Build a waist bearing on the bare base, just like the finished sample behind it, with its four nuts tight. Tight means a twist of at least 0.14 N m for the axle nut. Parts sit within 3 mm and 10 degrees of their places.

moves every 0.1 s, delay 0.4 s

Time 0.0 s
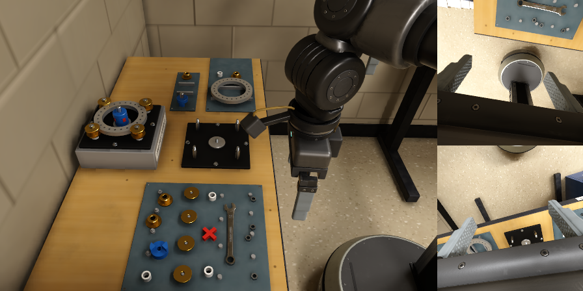C543 R594608439500600500489500401110e603525500 L537613343500600500511500599110e577538297

hold
B501500496
B503500485
B505500470
L499500503 B507500456
R500501503 B509500444
B511499435
R501500502 L500500502 B512499430
B512499428
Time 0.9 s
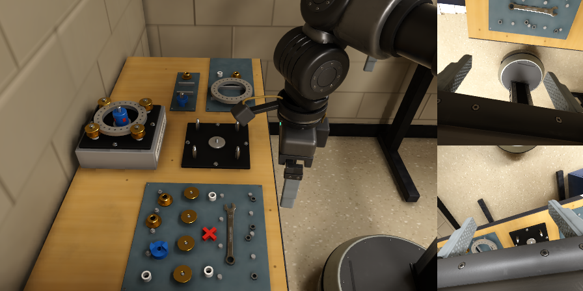C543 R596608446500600500482500402110e610525506 L531613354500600500518500598110e568538306

B512499428
B511499433
B510499440
B509499449
L500499498 B507500461
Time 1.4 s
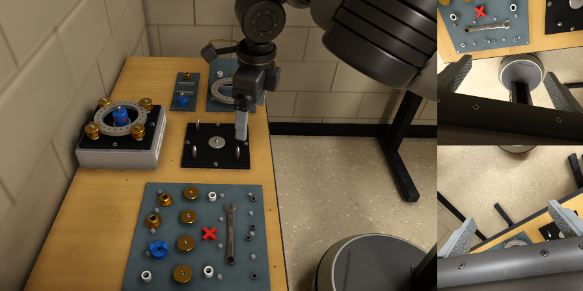C543 R606608468500600500457500410110e636525522 L520613396500600500543500590110e543538340

B504500475
R499499498 L500500497 B502500490
R499499497 L500500496 B509500498
B522500501
B536500501
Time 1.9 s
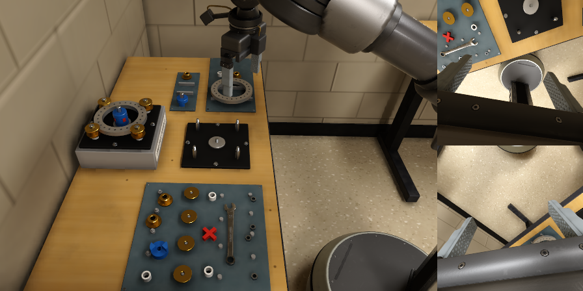C543 R616608480500600500442500419110e654525528 L519613425500600500558500581110e532538365

B547500501
B555500501
B557500501
B553500501
B545500500
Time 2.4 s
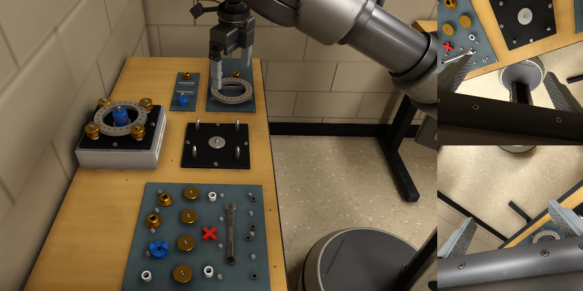C543 R605608488500600500442500419110e643525536 L508613432500600500559500581110e520538373

B533500500
L503498499 B519500500
B506500503
B502500513
B504500528
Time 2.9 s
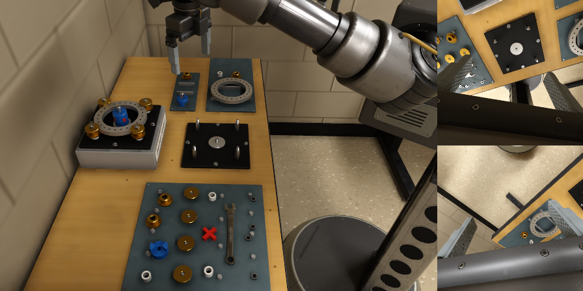C543 R583608504500600500442500419110e622525551 L485613448500600500558500581110e499538388

L499500498 B507500542
L495503499 B509500554
R496501500 B510501563
L500500498 B511501570
B512501573
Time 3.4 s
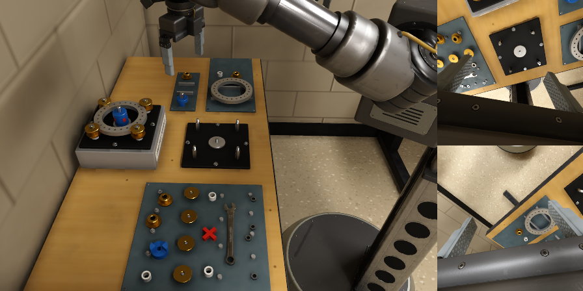C543 R576608501499600500448500415110e609525552 L483612438500600500552500585110e499538380

R501499498 B512501572
B511501569
B510501562
B509500553
B507500541
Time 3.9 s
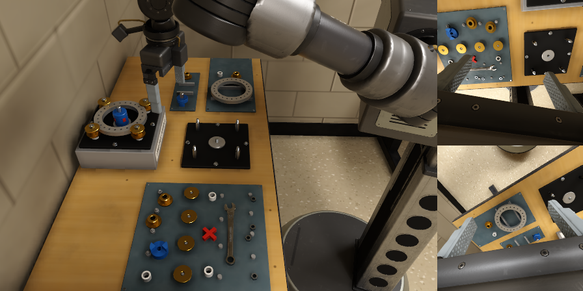C543 R551608486500600500472500404110e571525544 L478613401500600500528500596110e509538349

B505500527
R502500502 L501499502 B502500513
R501500503 L500499503
L500499503
hold
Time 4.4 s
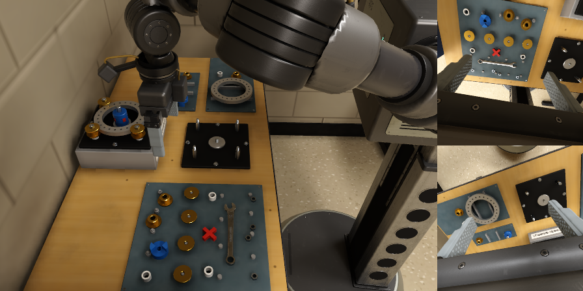C543 R537608472500600500489500401110e546525533 L480613375500600500511500599110e521538330

hold
hold
hold
hold
hold
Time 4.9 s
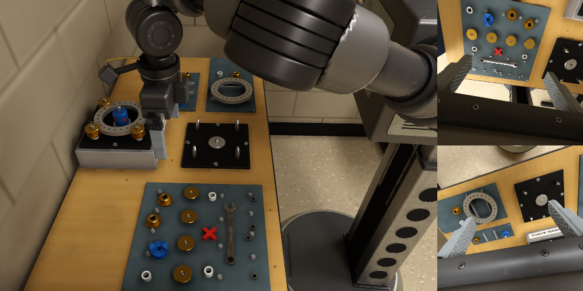C543 R537608472500600500490500401110e546525533 L481613375500600500510500599110e521538330

hold
hold
hold
hold
hold
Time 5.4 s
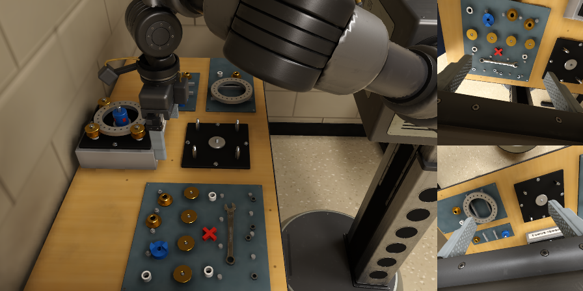C543 R537608472500600500490500401110e546525533 L480613375500600500510500599110e521538330

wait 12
L503506503500503500490e501498501
L507513507500506500480e501497501
L510519510500507500500e500498502
L511522511500506500472e499500503
L513527512500506500500
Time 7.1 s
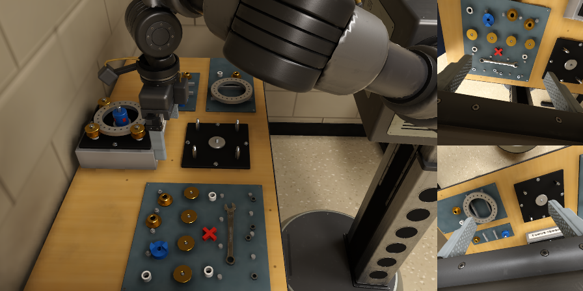C543 R537608472500600500490500401110e546525533 L481614376500600500512500599110e521538330

L516531515500507500490
L518535517501507500500e489516505
L518537518501507500490
L518536518500507500500
L517533517500507500490
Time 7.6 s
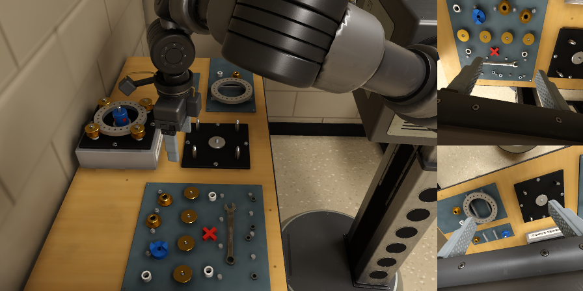C543 R537608472500600500490500401110e546525533 L487626382500600499523501597070e519541332

L515528515500507500500
L513525513501507500490
L511521510501507500500
L508516507500506500500
L505509504500504500500
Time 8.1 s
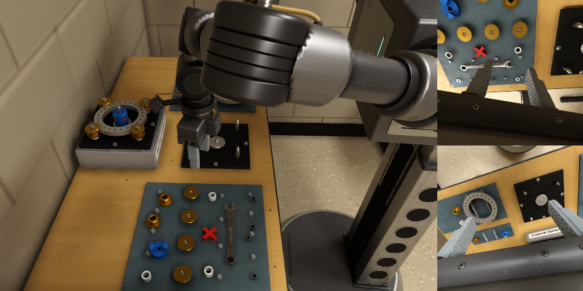C543 R537608472500600500490500401110e546525533 L496644390500600500536500593050e513550337

hold
hold
hold
hold
L501508500e499503503
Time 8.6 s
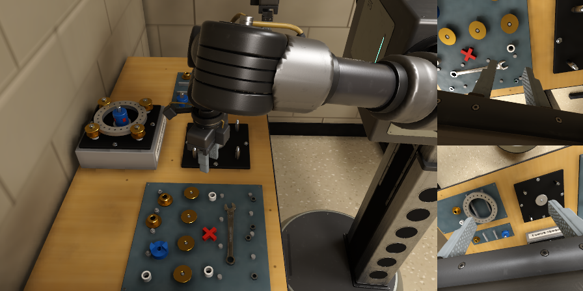C543 R537608472500600500490500401110e546525533 L500651394500600500543500590040e510555340

L501518501500500500503
L502529500
L502535500500500500497
L503538500
L502537500e494525506
L502531501
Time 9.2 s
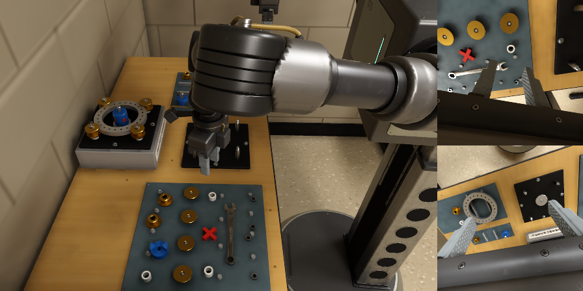C543 R537608472500600500490500401110e546525533 L500656394500600500543500590040e509559341

L502523500
L501513500
hold
L500500500
hold
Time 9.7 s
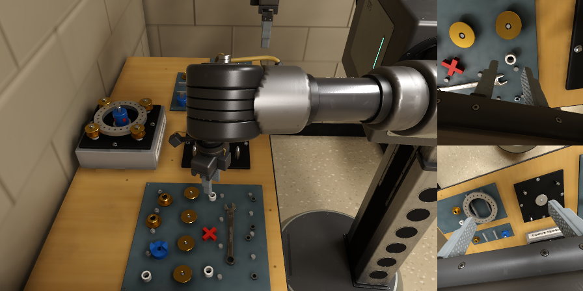C543 R537608472500600500490500401110e546526533 L501674394501600500543500590037e506571343

hold
L500506500
L500513500e499515499
L500517500e499522497
L500516500
L500510500
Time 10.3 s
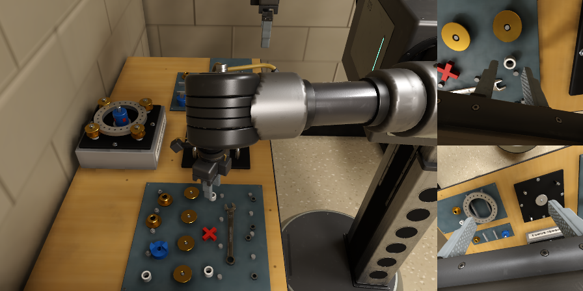C543 R537608472500600500490500401110e546526533 L501677394500600500543500590037e506573343

hold
hold
L500499500500500500463
hold
L500500500
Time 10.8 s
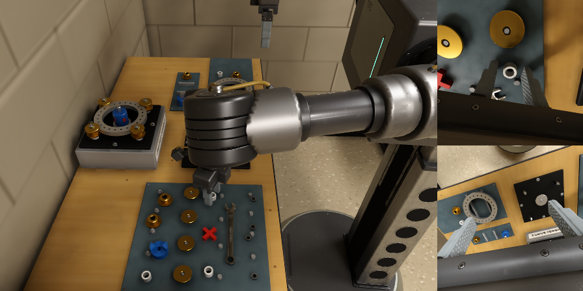C543 R537608472500600500490500401110e546526533 L501683394500600500543500590037e506580343

hold
hold
hold
hold
hold
L500492500
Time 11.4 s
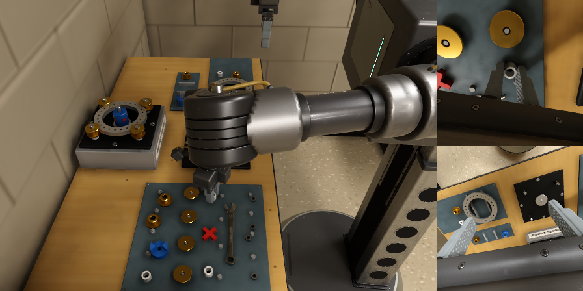C543 R537608472500600500490500401110e546526533 L501683394500600500543500590019e506580343

L500484501
L501478501500501501500
L502475503500503500500
L504474510500508500500
L508476518500512500500
L513483529500515500500
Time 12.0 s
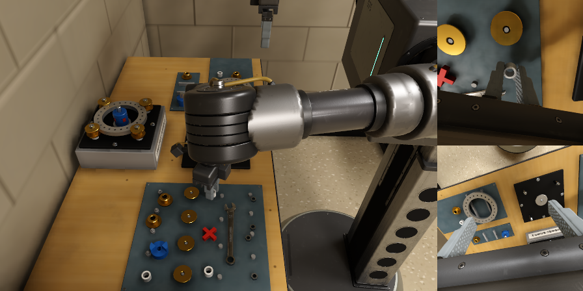C543 R537608472500600500490500401110e546526533 L501677394500600500544500590019e506576342

L517490536500517500500
L519494540499518500500e495493542
L520496540500517500500
L519496538500516499500
L517497534500515499500
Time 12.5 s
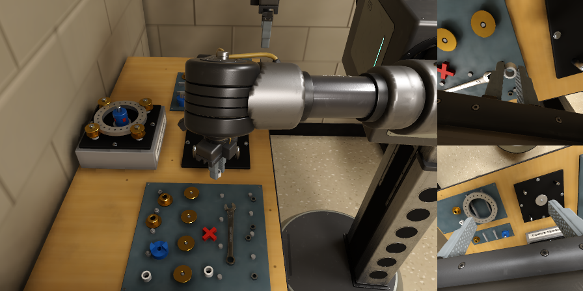C543 R537608472500600500490500401110e546526533 L506667405500600500562500578019e505569351

L514497530500513500500
L512498525501511500500
L510500521501509500500e503498523
L508503517500507500500
L505503510500504500500
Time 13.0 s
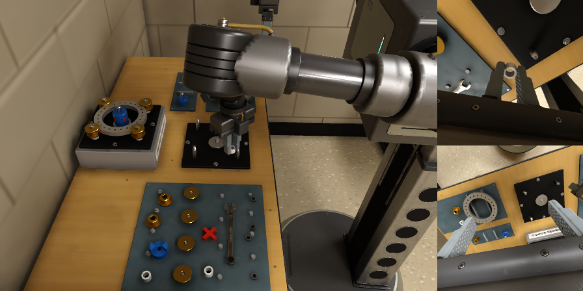C543 R537608472500600500490500401110e546525533 L516665424500600499582500558019e505568371

hold
hold
hold
hold
hold
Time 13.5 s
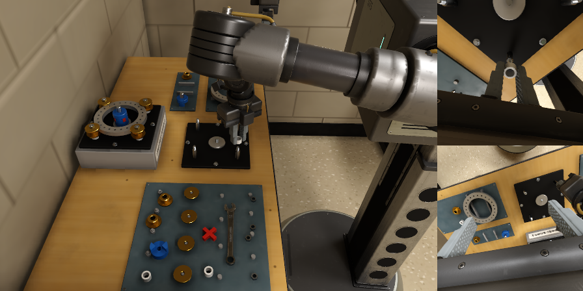C543 R537608472500600500490500401110e546525533 L519666431500600500587500549019e506568379

L500501500
L500502499
L500502499
L500502499
L500503500
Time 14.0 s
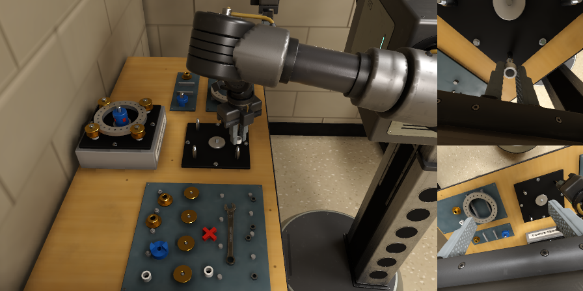C543 R537608472500600500490500401110e546525533 L519666431500600500587500549019e506568379

L500504500
L501504500
L501504499
L500505499
L500505500
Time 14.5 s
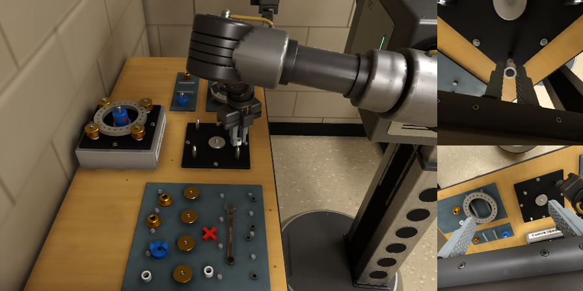C543 R537608472500600500490500401110e546525533 L519668430500600500587500549019e505569379

L500505500
L500505500
L500505500
L501506500
L501506500
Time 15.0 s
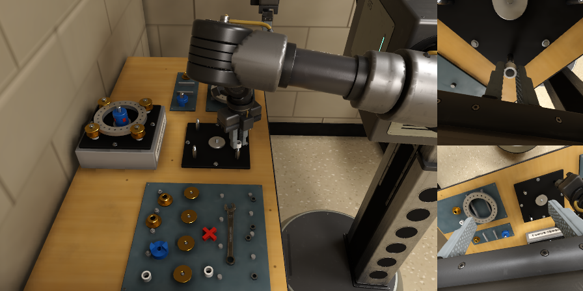C543 R537608472500600500490500401110e546525533 L519670430500600500587500549019e505571379

L500506500
L500506500
L500506500
L500506500
L500506500
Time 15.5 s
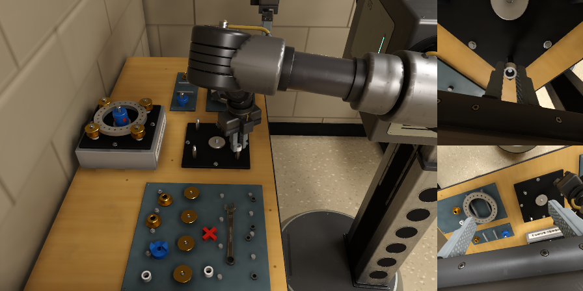C543 R537608472500600500490500401110e546525533 L519673430500600500587500549019e505574379

L500506500
L500505500
L500505500
L500505500
L500505500
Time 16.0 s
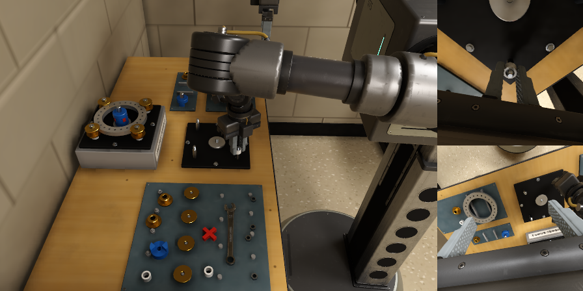C543 R537608472500600500490500401110e546525533 L519676430500600500587500549019e505576380

L500505500
L500505500
L500505500
L500504500
L500504500
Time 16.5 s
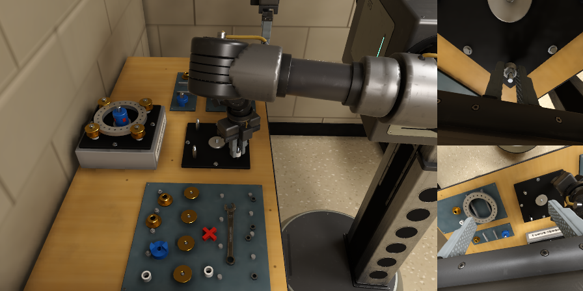C543 R537608472500600500490500401110e546525533 L519679430500600500587500549019e505579380

L500503500
L500503500
L500503500
L500503500
L500503500
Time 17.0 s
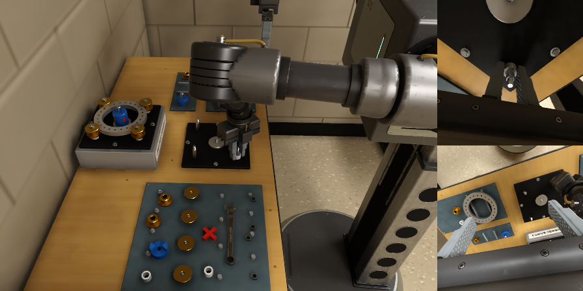C543 R537608472500600500490500401110e546525533 L519681430500600500587500549019e505580380

hold
L500504500
hold
L500500500
hold
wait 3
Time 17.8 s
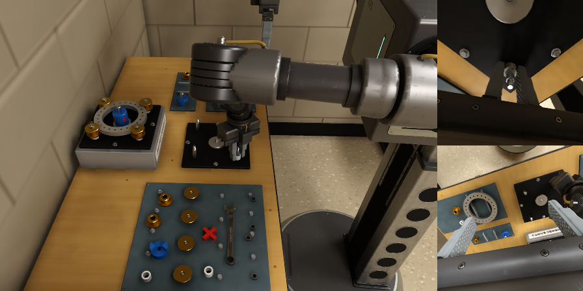C543 R537608472500600500490500401110e546525533 L519682430500600500587500549019e505581380

hold
L500500499500500500517
hold
hold
hold
hold
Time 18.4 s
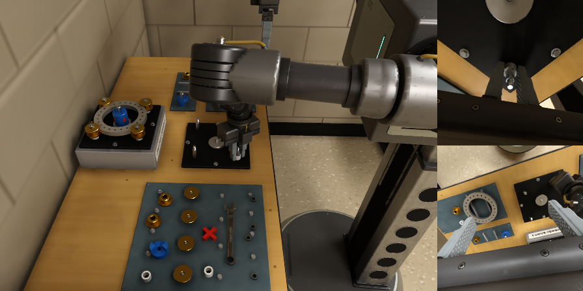C543 R537608472500600500490500401110e546525533 L519682430500600500587500549024e505581380

hold
L500492501
L501484501
L501479500
L501479499
L499478496
L498478492
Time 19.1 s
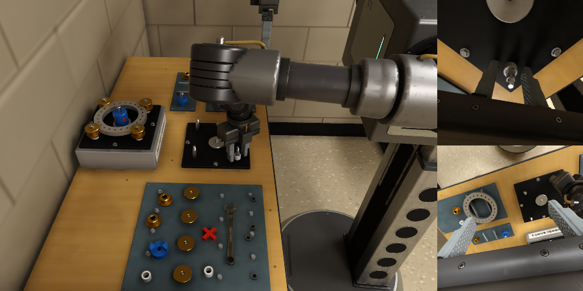C543 R537608472500600500490500401110e546525533 L519680430500600500587500549036e505578380

L496483483
L495489475500499500500
L493495469500498500500e499492470
L492499465500497500500
L492501461500496500500
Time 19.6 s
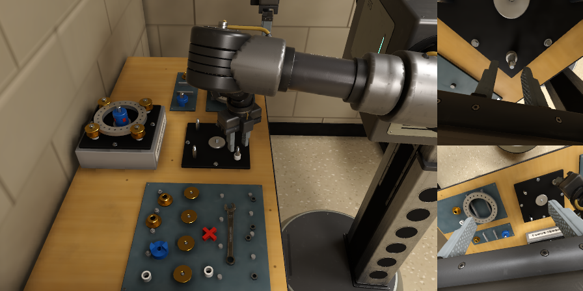C543 R537608472500600500490500401110e546525533 L519669428500600500587500549036e505570375

L492502458499496500500
L491502456499496500500
L490501454500496500500e508498455
L490501452500496500500
L489501451500496500500
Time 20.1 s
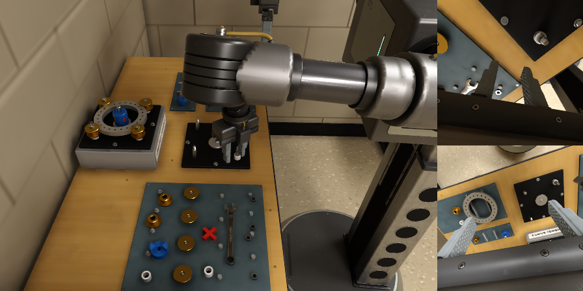C543 R537608472500600500490500401110e546525533 L515667410500600500585500553036e505569356

L490502452500495500500
L490502452500495500500e517499456
L490502452499495500500
L490501454500496500500
L491502456500496500500
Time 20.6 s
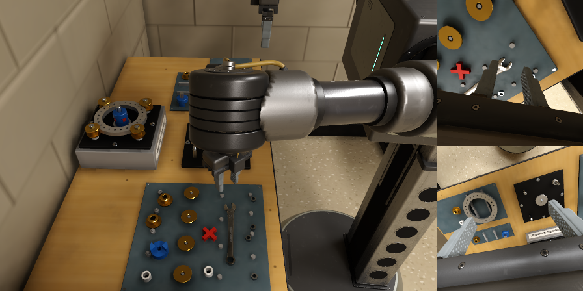C543 R537608472500600500490500401110e546525533 L509668386500600500580500559036e510569331

L491501458500496500500
L492501461499496500500
L492501463499496500500
L493502467
L494505470500499501500e517509480
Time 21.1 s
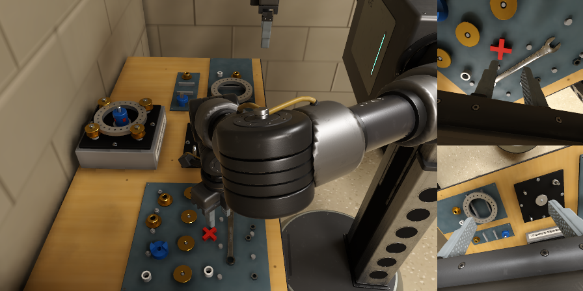C543 R537608472500600500490500401110e545525533 L504669362500600500575500566036e521569310

L495511477500499501500
L496517483
L497520491
L499521497
L500520500
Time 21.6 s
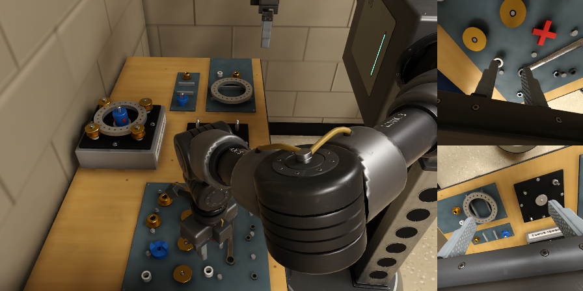C543 R537608472500600500490500401110e546525533 L500671345500600500572500569036e529573299

L500518500
L500511500500500500500
L501504500
L500500500
L500500500500500500464
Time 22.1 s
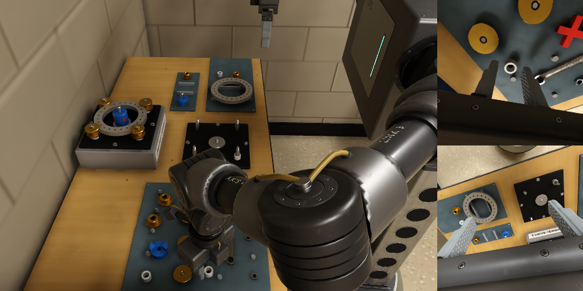C543 R537608472500600500490500401110e546525533 L499681341500600500572500569036e528579300

hold
hold
hold
hold
hold
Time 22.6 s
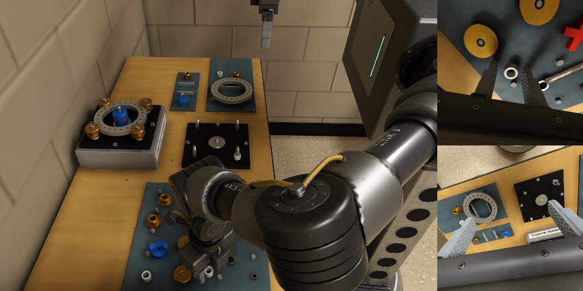C543 R537608472500600500490500401110e546525533 L499683341500600500572500569023e528580300

L500492500
L500483501
L500478501
L501478502
L500478507
L498480514
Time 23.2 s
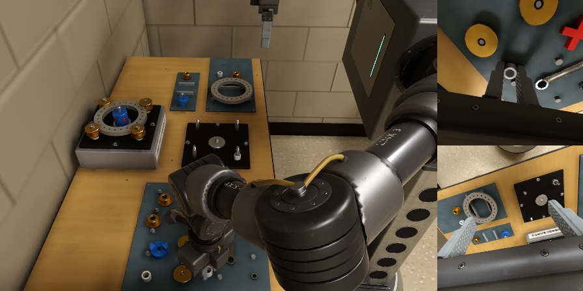C543 R537608472500600500490500401110e546525533 L499680341500600500572500569018e529578299

L496486523
L495493531500501500500e481493523
L495497537
L494498541500501500500
L494498544500502500500
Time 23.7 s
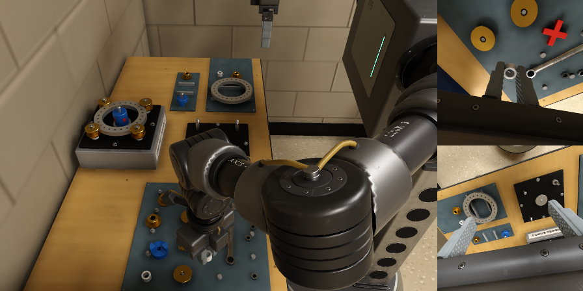C543 R537608472500600500490500401110e546525533 L498670347500600500572500569018e527573301

L494498545
L494498548e478498541
L494498549501501500500
L494497550500502500500
L494498549500502500500
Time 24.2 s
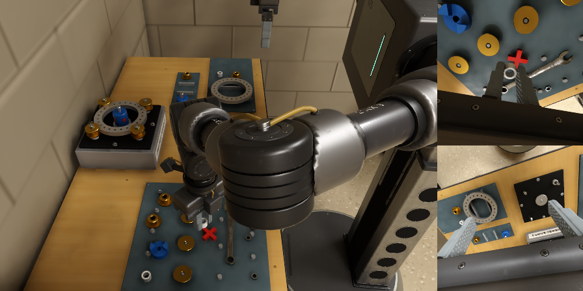C543 R537608472500600500490500401110e546525533 L495668368500600499574501568018e516572318

L493498549
L494498548501501500500e489498545
L495498545500502500500
L494498542
L495499539
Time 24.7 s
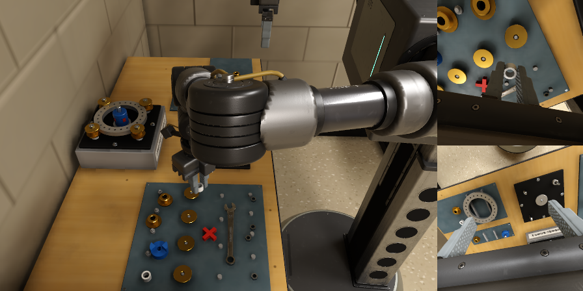C543 R537608472500600500490500401110e546525533 L492667394500600499575500566018e507572341

L495499536501501501500
L496499532
L496499529500501500500
L497499526500501500500
L497501524
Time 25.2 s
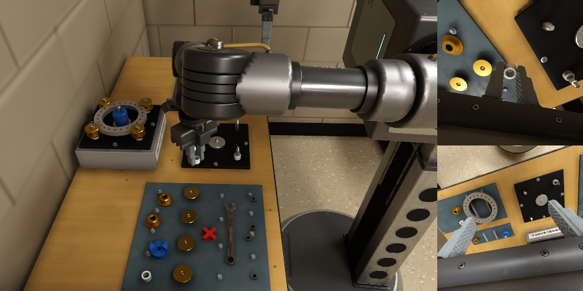C543 R537608472500600500490500401110e545525533 L490667415500600500577500564018e504572362

L497504521
L498506517
L499504510
L499501504
hold
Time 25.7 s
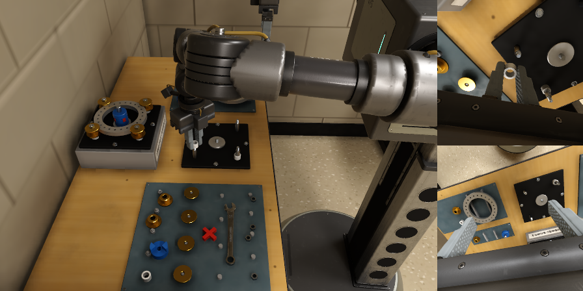C543 R537608472500600500490500401110e545525533 L488667429500600500577500563018e504574375

hold
hold
hold
L500501500
L500503499
L500504499
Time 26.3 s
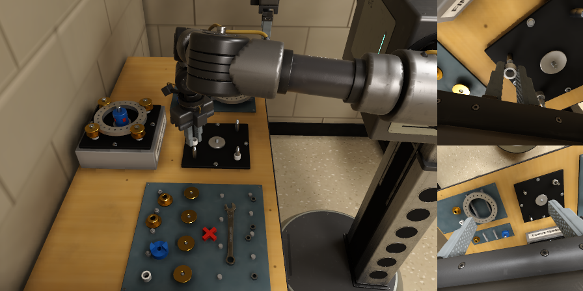C543 R537608472500600500490500401110e545525533 L488668432500600500577500563018e505575378

L500504499
L500505500
L500506500
L500506500
L500506500
L500506500
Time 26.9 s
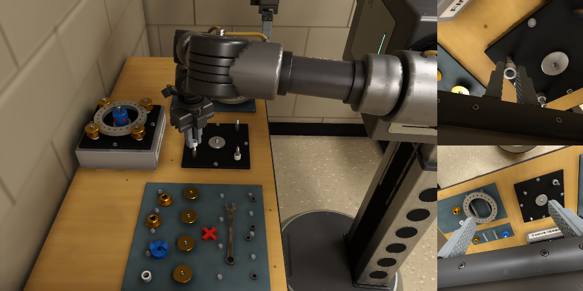C543 R537608472500600500490500401110e545525533 L488670431500600500577500563018e505576378

L500505500
L500505500
L500506500
L500506500
L500506500
